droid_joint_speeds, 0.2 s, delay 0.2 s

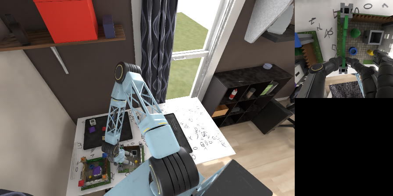R joints 18 76 31 131 59 -42 63, 417 93 86, -1 -8 -100, -56 -83 7, 1, tips 0 -14 175, 30 95 176, 0 11 178, -30 95 176. Torso joints 725. Base. Camera 3 154 1168, 55 -43 -72, -62 -79 0

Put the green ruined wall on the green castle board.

[-0.01, 0.05, -0.02, -0.03, -0.04, -0.01, 0.02, 1.00, 0.000, 0.000, 0.000, 0.000, 0.000, 0.000, 0.000, 0.000, 0.000, 0.000, 0.000, 0.000, 0.000, 0.000, 0.000, 0.00]
